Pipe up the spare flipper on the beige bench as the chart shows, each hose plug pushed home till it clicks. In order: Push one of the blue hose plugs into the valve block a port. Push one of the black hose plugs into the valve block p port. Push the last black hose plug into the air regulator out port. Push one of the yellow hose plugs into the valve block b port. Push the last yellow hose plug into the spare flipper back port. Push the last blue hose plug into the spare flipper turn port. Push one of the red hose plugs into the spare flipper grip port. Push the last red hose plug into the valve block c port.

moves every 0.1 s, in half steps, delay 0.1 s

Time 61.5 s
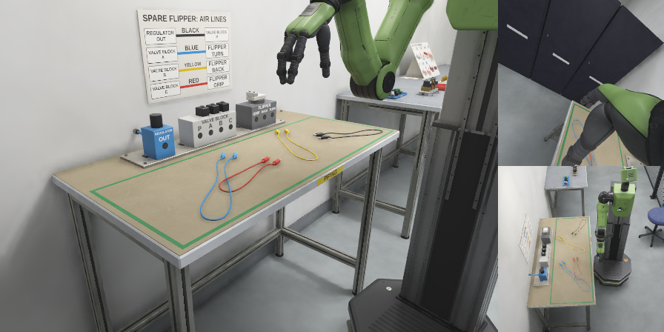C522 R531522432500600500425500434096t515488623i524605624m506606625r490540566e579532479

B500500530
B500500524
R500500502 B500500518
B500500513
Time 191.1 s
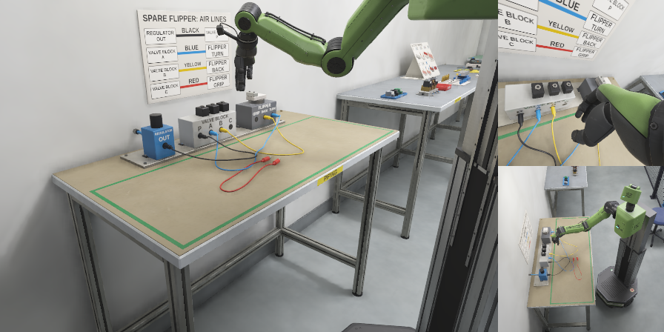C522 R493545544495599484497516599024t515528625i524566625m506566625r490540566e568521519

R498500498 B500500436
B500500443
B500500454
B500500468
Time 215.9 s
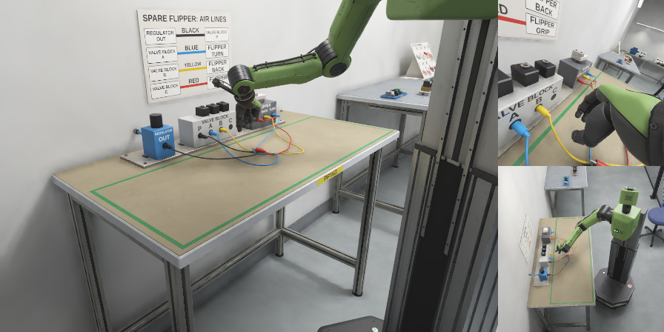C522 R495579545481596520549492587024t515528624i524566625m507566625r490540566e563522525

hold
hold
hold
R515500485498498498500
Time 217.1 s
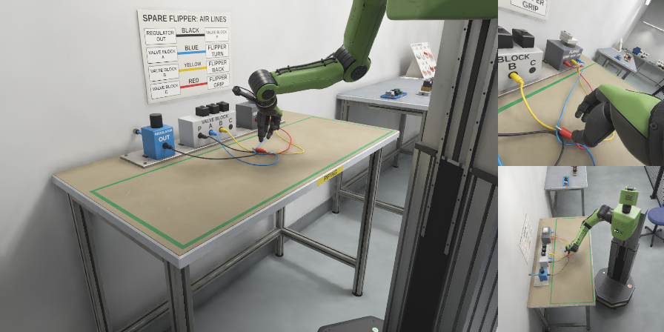C522 R513584529488599511546496589024t515528624i524566625m507566625r490540566e576525522

R500506496498502498500
hold
hold
R479504513502500498500t500496500i500503500m500503500
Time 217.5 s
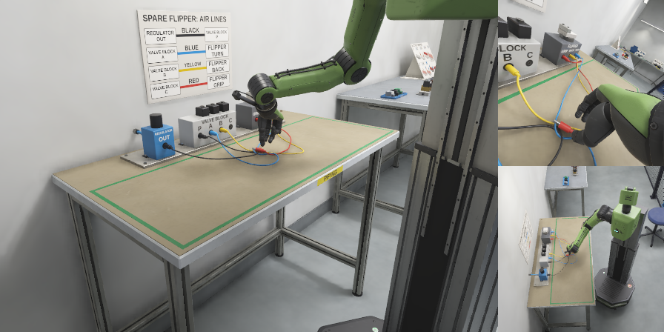C522 R514587528490599510548496588024t515528624i524566625m507566625r490540566e576527520

R455508526
R449520528500504498500t500497500
R459530526498506498500
R477532515496504498500
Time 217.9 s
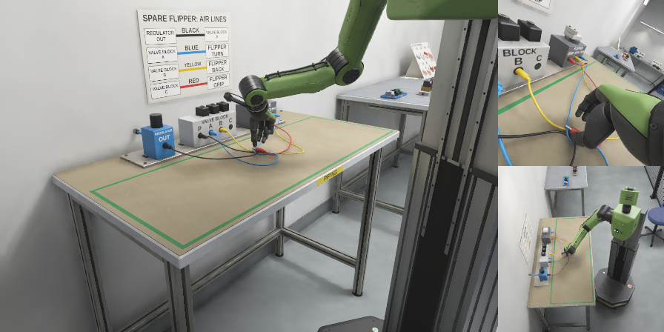C522 R508588531491599510548495588029t515525624i524569625m507569625r490540566e569527518

R496530504
R508518498
R512504493
R521502487500500500500
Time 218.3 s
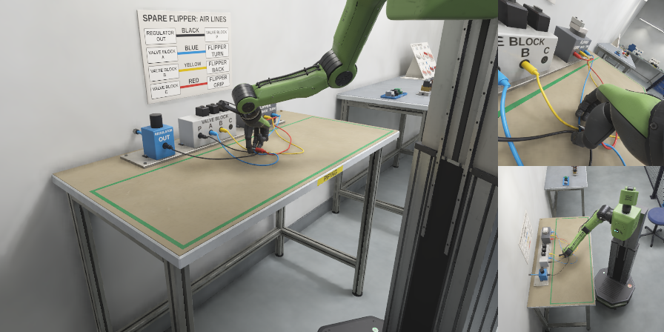C522 R504595534492599508551497586030t516525624i524569625m507569625r490540566e565528516

R531502483
R533502484
R527504487t497498501
R518504493500500500500m499501501
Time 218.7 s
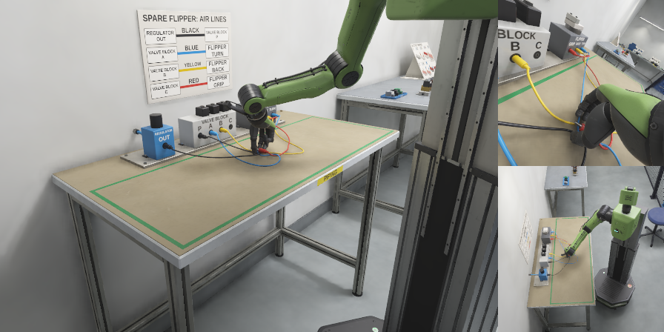C522 R509595531492599508551498586029t517525624i524569626m507569625r490540566e570529516

hold
R506504500t494497500
Ri499500500
Rt495504500i499495500m500497501
Rt497505500i500494500m500496500
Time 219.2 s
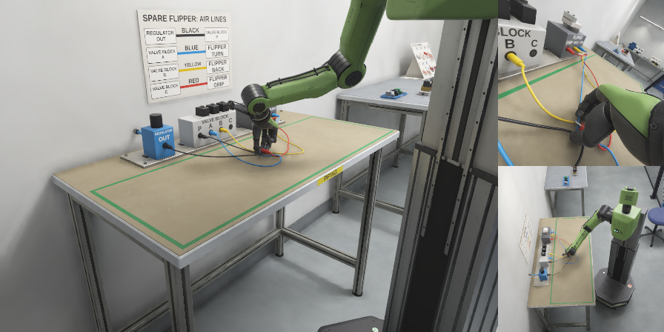C522 R510595530491599507551498586030t517525625i524570626m506569625r490540566e572529516

Rt498505500m500495500
Rt499507500i500494500m500494500
Rt499506499i500494500m500495500
R504504502500500498500t498507499i500493499m500495500
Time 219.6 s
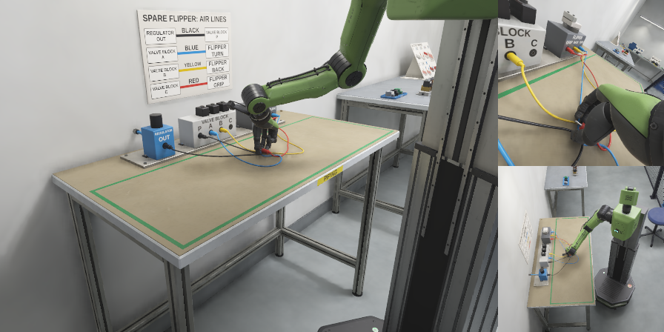C522 R510595529491599507551498586022t517528625i524564626m506565625r490540566e572529516

Rt498508499i500493499m500494500
Ri500493499
Rt499506500m500495500
Rt498506499i500495500m500494500
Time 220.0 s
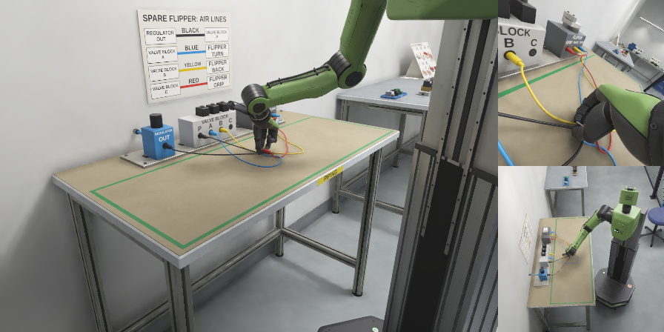C522 R511595530492599507551498586010t517533625i524556625m506561625r490540566e572529516

Rt498506499i499495500
Rt498507499i499495500m500494499
Ri499495499m500494499
Rt498501500i500500499m500494500
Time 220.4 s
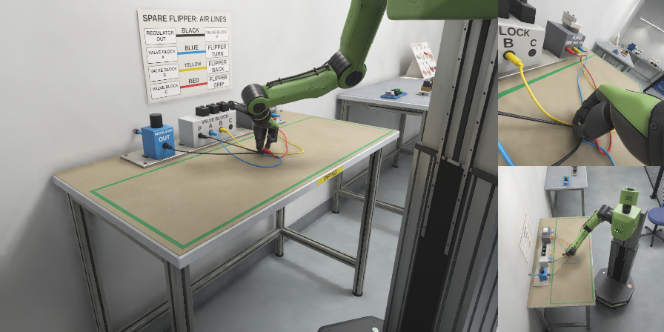C522 R511595530492599508551497586002t517537625i524551626m507557626r490540566e572529516

Rt498500499i500501500m499495500
Rm499494500
Rm499493499
hold
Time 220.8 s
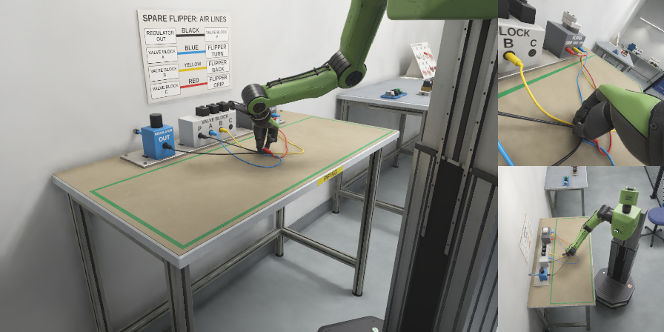C522 R511595530492599508551497586001t517536625i524551626m506554626r490540566e572529516

Rm500493499
Rt499509498i499496499m500496498r500500499
Rt500516495i498493497m499493496r500500497
Rt501521492i498491496m499491494
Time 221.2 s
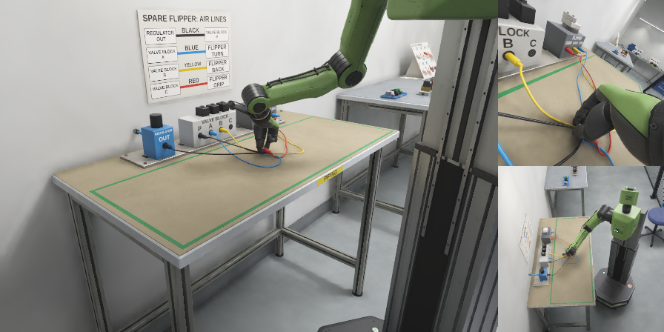C522 R511595530493599508551497586002t516535625i524551626m507552626r490540566e572529516

Rr500500497
Rm499491496r500500497
Rt500516494
Rr500500497
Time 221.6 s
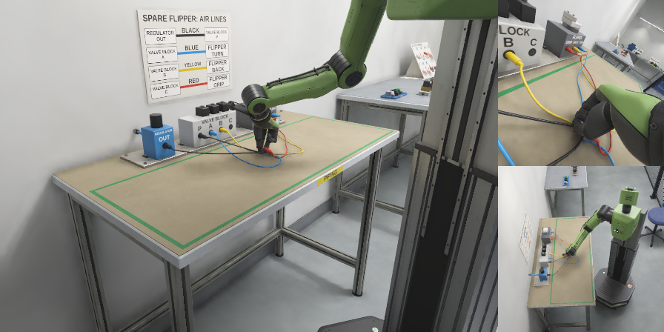C522 R511595530492599507551497586000t517540624i523547624m507551625r490540562e572529516

Rr500500497
Ri498495498m499492496
Rt500510496i499500500m499497498r500500501
Rt499497499i501509501m500507500r500500505
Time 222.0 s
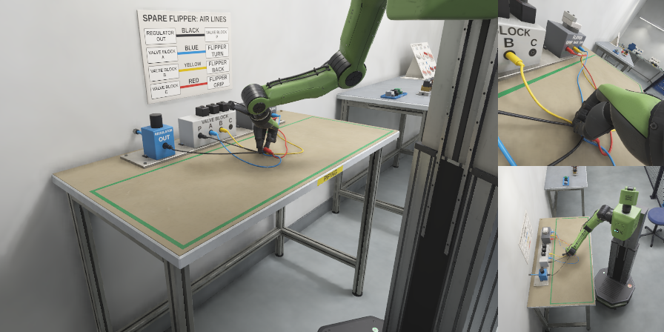C522 R511595530492599507551497586000t516540624i524548624m506551625r490540559e572529516

Rt499489500i501516501m500514500r500500507
Rt499487501i501517501m500515501
Rt498487501i500516501m500514501
Rt498489501i499506500m500510501r500500501
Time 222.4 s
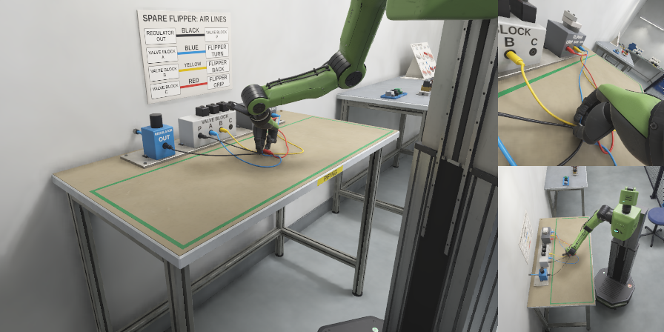C522 R511595530492599507551498586012t516534623i524561625m506561624r490540565e572529516

Ri500501500m500508501
Rt499493501i500498500
R500500500t499498501i500499500m500504501
R500498500t500508499i499497499m500498500r500500499
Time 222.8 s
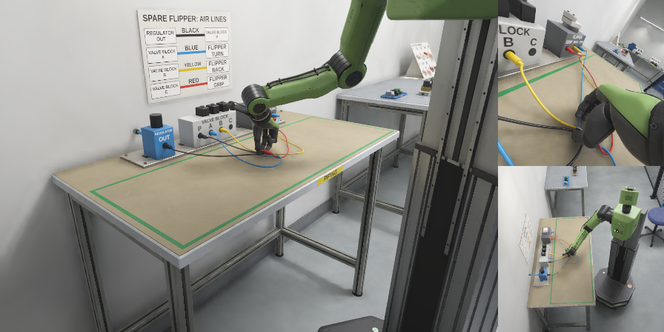C522 R511595530492599507551498586026t515528624i524566625m506569624r490540566e572529516

R500496500t501515496i499495498m500493498r500500497
R500492500t501518495i499494498m500491498
R502486500502498500500r500500497
R502480500t500507498r500500497
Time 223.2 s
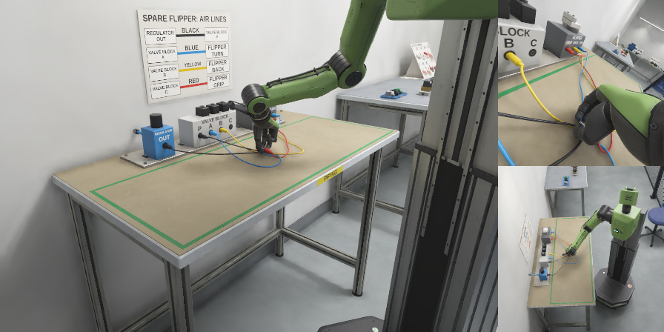C522 R511594530492599508551497586010t516538622i523562624m506564623r490540563e572529516

R508470498504498502500t500500501i500499500m500500501
R512462493504496504500t499496502i500500501m500501501r500500497
R514472493t499495502r500501497
R512490493
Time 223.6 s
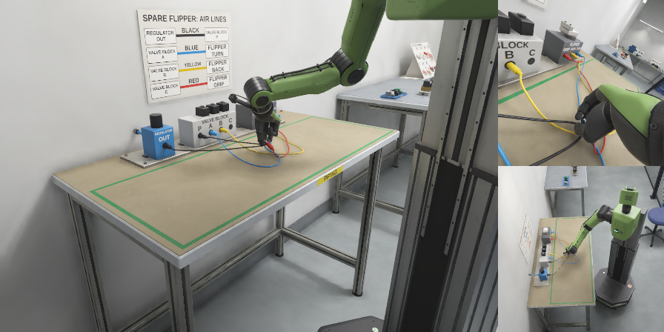C522 R512588529491599510549496587006t517541622i523561624m506562624r490540560e574527519

Rt499497501m500501501r500502499
R502500498500500500500r500501501
Rt498499501i501501501m500501501r500500503
Rt498499500
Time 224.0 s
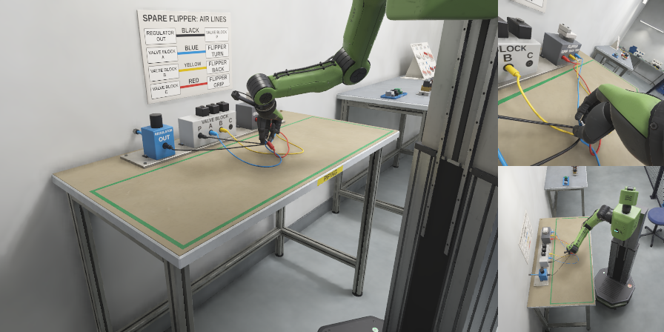C522 R513587528490599510548496587012t517536623i523561625m506564625r490542558e575527520

Rt498491501i501504501m500502501r500499506
Rt498490500m500502500r500499505
Rt498491501i500503500r500499504
Rt498494500
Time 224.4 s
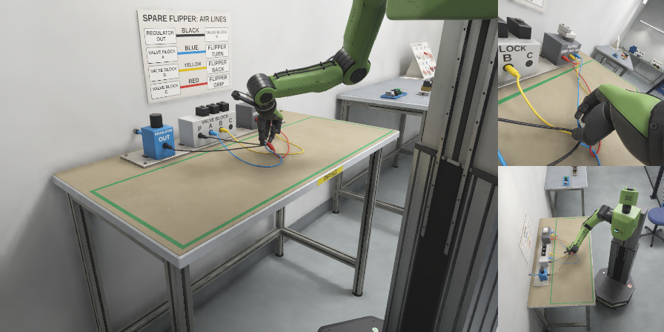C522 R513587528490599510548496587021t516529624i524565626m506565626r490541564e576527520

Rt498497500r500500501
Rt498499500
Rt499501500
Rt501504500
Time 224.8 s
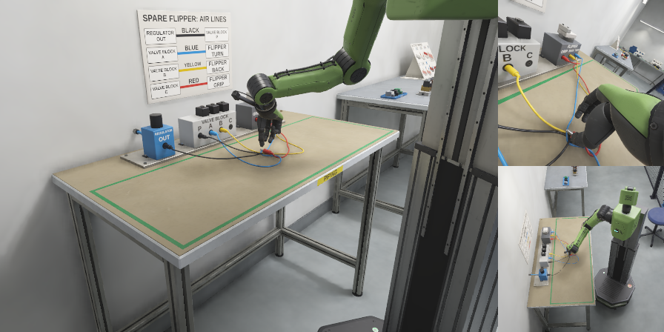C522 R513587528490599510548496587028t514524624i524566626m506566625r490540566e576527520

hold
hold
hold
hold
hold
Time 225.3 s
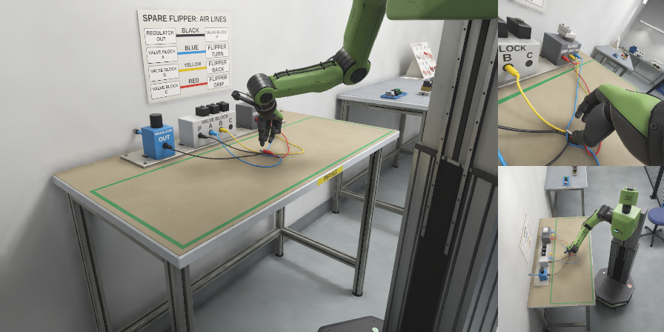C522 R513587528490599510548496588024t515527624i524566626m506566625r490540566e576527520

R502484500502496506500
R502466500503490512500
R504448500505486516500
R504440500507486516500
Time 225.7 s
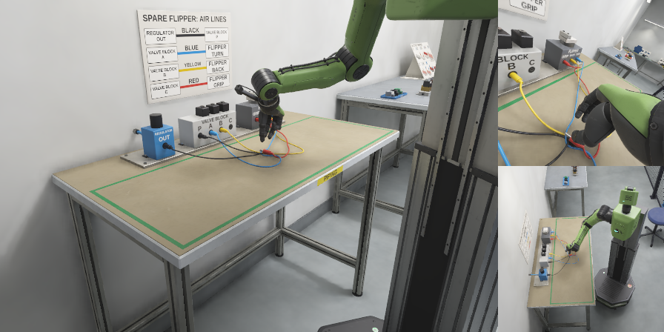C522 R513582528484598511544497590024t515527624i524566626m506566625r490540566e578525522

R502456500505490512500
R500476498502496508500
R500490498
R500498500500500502500
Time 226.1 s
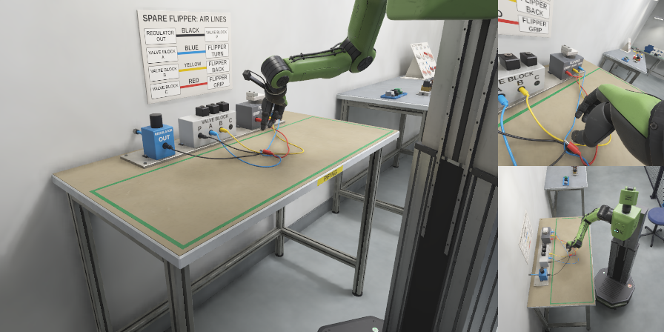C522 R514573528475596513539498592024t515527624i524566626m506566625r490540566e581519529

R500500500
hold
R502504498t500496500i500504500m500504500
R504524494496508496500t500493500i500507500m500507500
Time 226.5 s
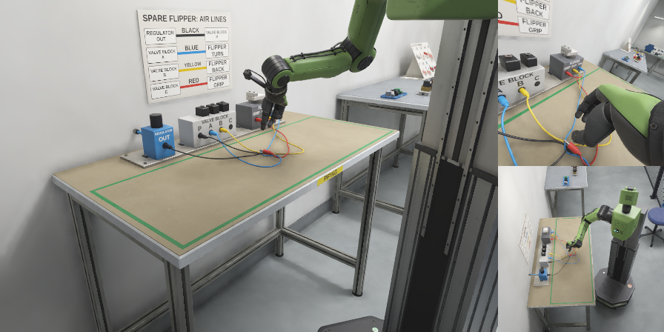C522 R514573528474596513539498592024t515527624i524566626m506566625r490540566e582519530

R508544490494514490500
R507554488493518488500
R507556488493518488500
R507556488493518488500
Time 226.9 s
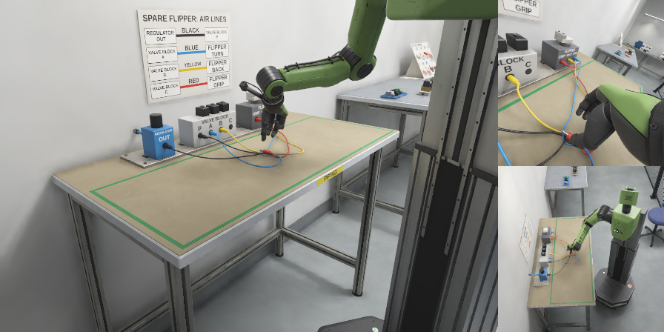C522 R515581526481598511547499588037t515521624i524572626m506573625r490540566e580524523

R505554488493516488500
R504546492495512488500
R502534498498508492500
R500518500
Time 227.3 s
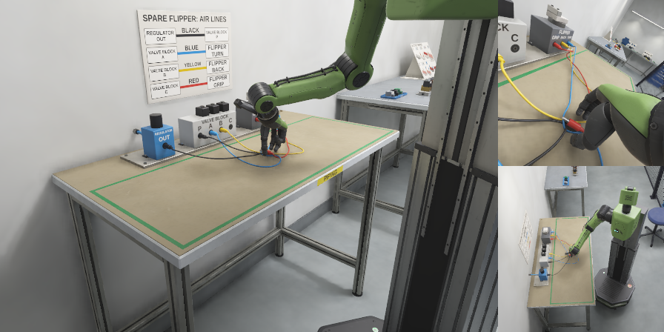C522 R517593524491599508557498582037t515521624i524573626m506573625r490540566e576530515

hold
hold
hold
Rt500505500i500494500m500496501
hold
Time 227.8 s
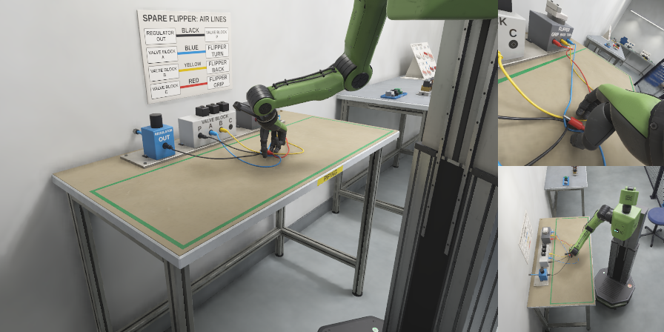C522 R517595524492599508558498581037t515521624i524573626m506573625r490540566e575530514

Rt500505500i500494500
R498504500500500500500t500505500i500494500m500495500
Rt500504500i500494500m500494500
Rt500504500i500494500
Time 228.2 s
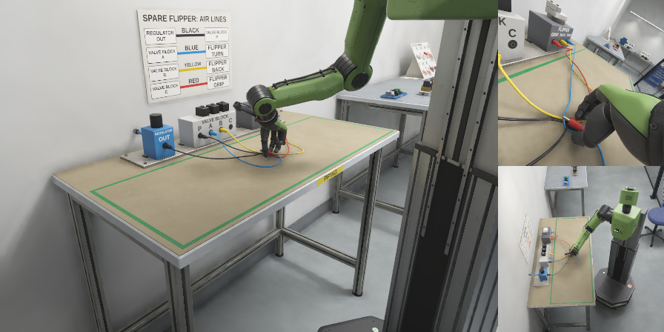C522 R517595524493599508558498581028t515526624i524567626m507571625r490540566e575530514

Rt500504500i500494500
Rt500504500i500494500m500494500
Rt500504500i500494500
Rt500504500i500493499m499494499
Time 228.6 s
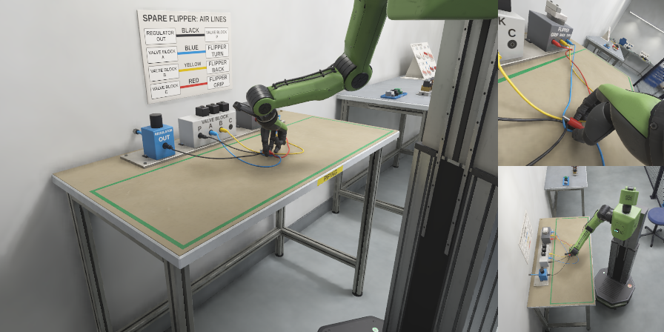C522 R517595524493599508558497581019t515531624i524558626m507570626r490540566e575530514

Rt500499500i499498499m499493499
Ri499499499
Rm500494500
hold
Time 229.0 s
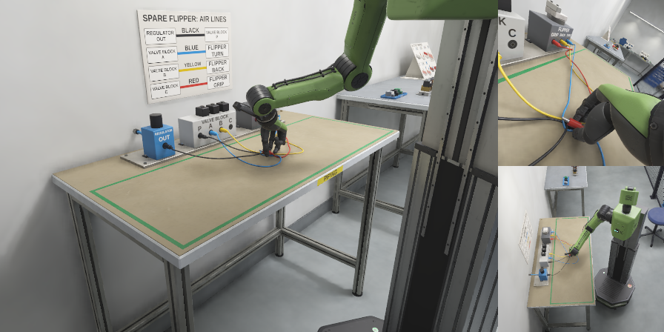C522 R517595524493599508558497581016t515531625i524557626m506566625r490540566e575530514

hold
Rm500494500
Rm500493500
hold
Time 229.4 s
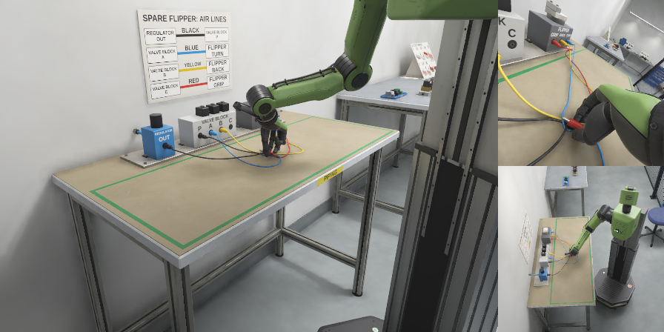C522 R517595524493599508558497581016t515530625i524557626m507565626r490540566e575530514

Rm500492499
Rm499492499
Rm499492499
Rm499493499
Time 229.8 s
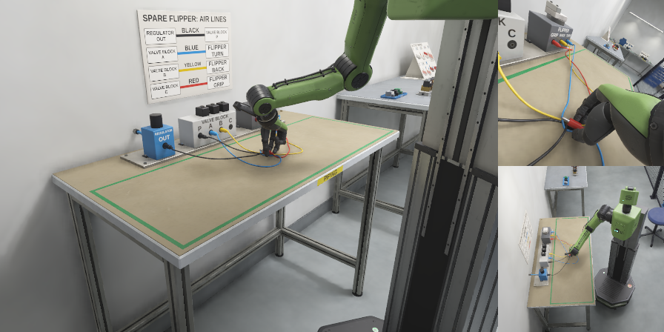C522 R517595524494599508558497581014t515530625i524557626m507560626r490540566e575530514

Rm500493499
Rm500493499
Rm500494500
Rm500494500
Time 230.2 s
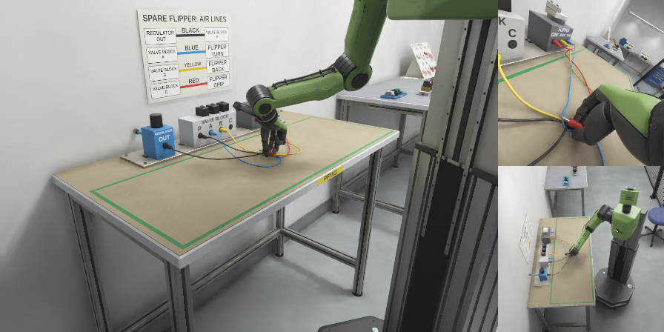C522 R517595524493599508558497581012t515530625i524557626m507556626r490540566e575530514

Rm500494500
Rm500493499
Rm499492499
Rt500506499i500498499m499496498
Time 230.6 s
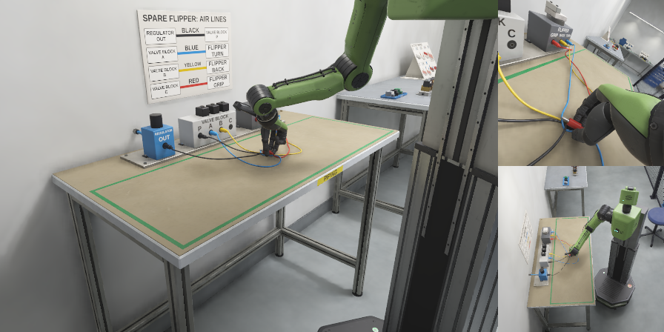C522 R517595524494599508558497581011t515529625i524556626m507554627r490540566e575530514

Rt501513497i499495498m499493496r500500498
Rt501519494i498492497m499490494r500500497
Rt502519494i498491497m499489495
Rr500500497
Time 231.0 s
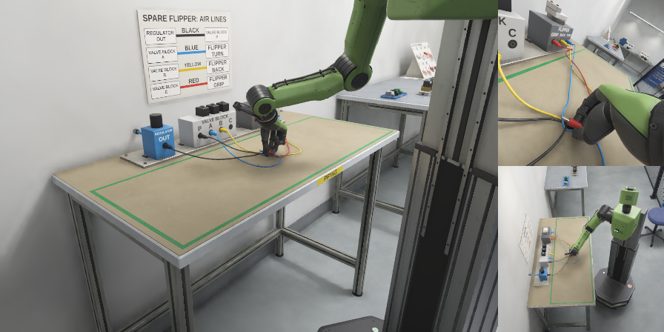C522 R517595524493599508558497581008t515532624i523556625m507553625r490540564e575530514

Rr500500497
hold
Rr500500497
R496490500500496504500
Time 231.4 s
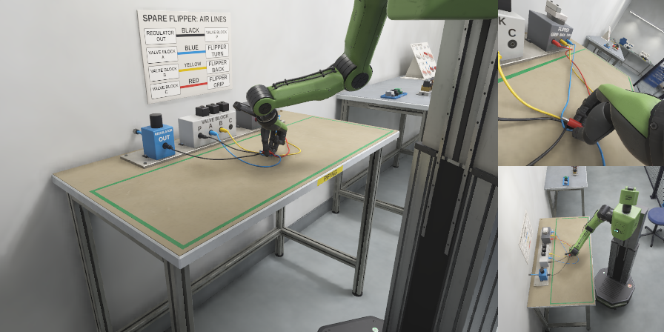C522 R517595524493599508558497581007t515532624i524555625m508553625r490540561e575530514

R498466500502490510500r500501497
R489452523508488508500t501516495m498491496
R473454559514488499500t501514496i499494498m498492496r500501498
R456470586518496491500r500501498
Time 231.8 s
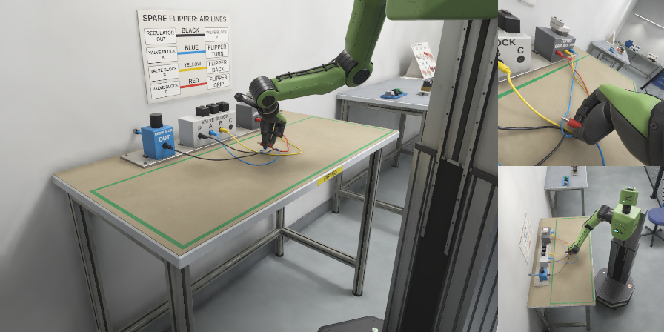C522 R515588528489599511553496585007t515532625i524555625m507552626r490541558e577528518

R444486597515510485500
R442494591511522483500t501515496i498493498r499501499
R449498576507530486500t501517495i498492497m499491495
R462498556504528490500t501519494i498491497m499490495
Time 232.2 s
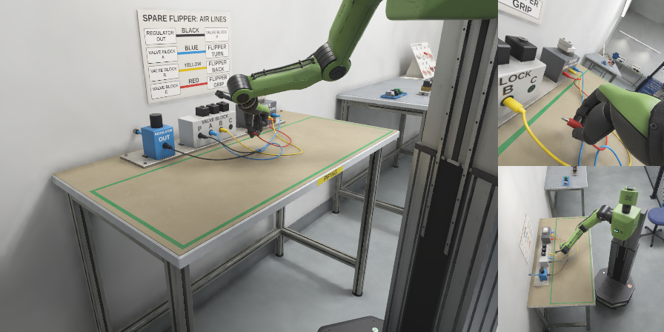C522 R503585548501598521559482578008t515532625i523555626m506552626r490542556e562524521

R476496535500520496500t502520494
R487498519500512500500
Rm499489495
Rt501515495i499492497m499491496
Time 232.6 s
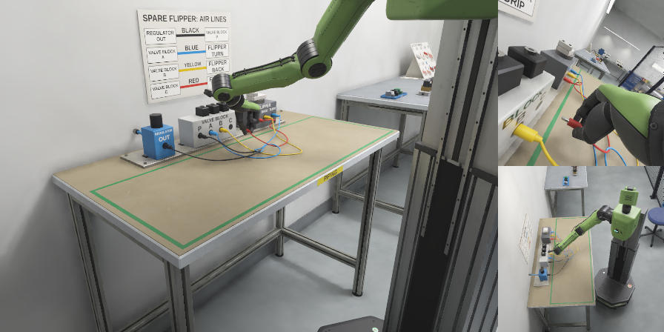C522 R499585555507597521569480570007t515532625i524555626m506552626r489543556e548522519

hold
R500498500
hold
hold
hold
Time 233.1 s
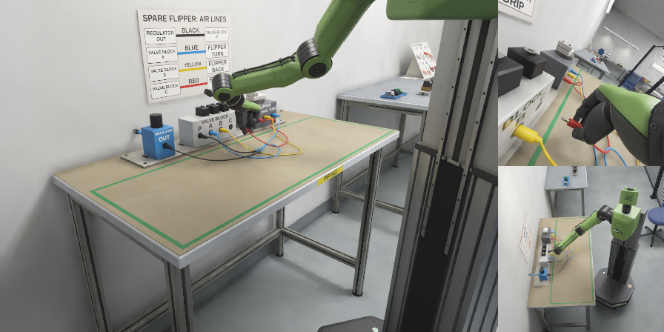C522 R499585555507597521569480570007t515531625i524555626m506552626r489543556e548522519

R500498500
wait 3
R477500521496500500500
R460498540492500500500
R464498538494500502500t501517495
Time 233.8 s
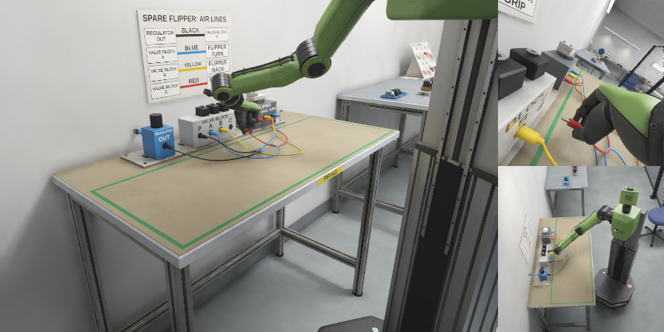C522 R497585557507598520569481570007t515531625i524555626m506552626r489543556e546521519

R475500523496498504500t501518495i498492497m499490495
R487498515t501516495m499491495
R490498510498500502500t501516496i498493498m500491496
R492500508498500502500
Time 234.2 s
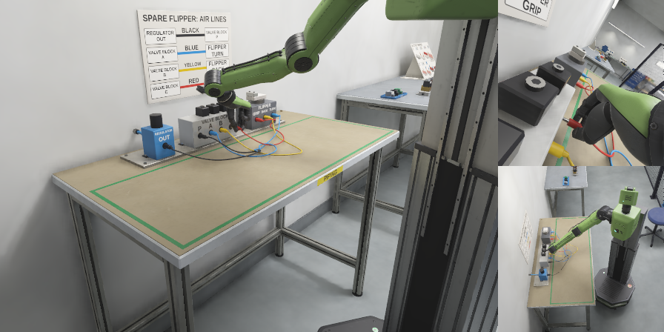C522 R491584563505598516569484571007t515531625i524555626m506552626r489543556e539517518

R490500506
hold
Rt501517495i498492497
Rt502519494i498491497m498490495
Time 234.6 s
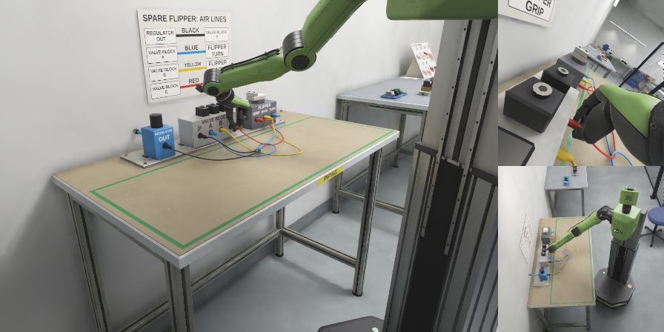C522 R489584564505599515569486571007t515531625i524555626m508552627r489543556e537516518

Rt502520493i498490496m498489494
R496500502t502525491i498489495m497487493
R490498504498500502500t503531488i497485494m497484491
R486498505t504532487i496485494m498483491
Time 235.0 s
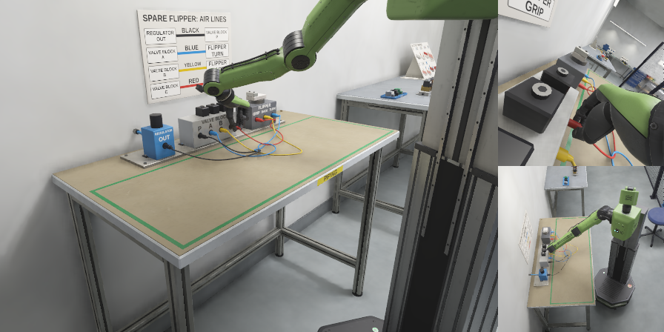C522 R489584564504599515569486571007t515532625i524554626m507552627r489543556e537516518

R484498507498500504500t505532487
R482498509498500504500i495484493m499483490
R482498509m498482490
R480498511498498504500
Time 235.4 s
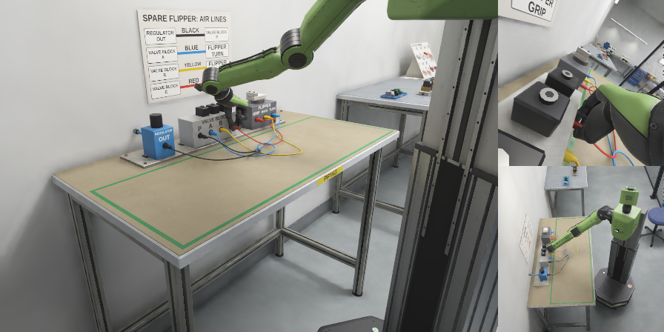C522 R488584565504599513570488571006t513533625i523555626m506552627r489543556e534515518

R476498511498498504500
R474496511498498506500
R476498509
R476496507
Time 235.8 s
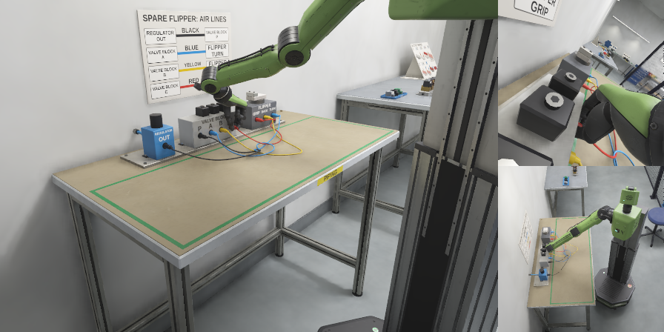C522 R487585566503599512570490571006t513533625i522555626m507552627r489543556e532514517

R480496509
R482496511
R488496507502498502500
R494496502504498500500
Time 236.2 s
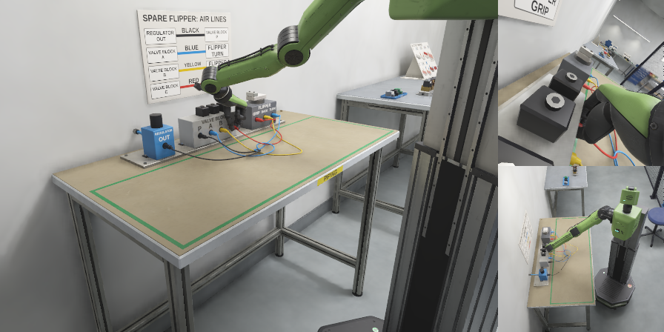C522 R487585566502599511570490571006t513533625i522555626m507553628r489543556e531514517

R502498498504500500500
R508498494504500500500
R508498494
hold
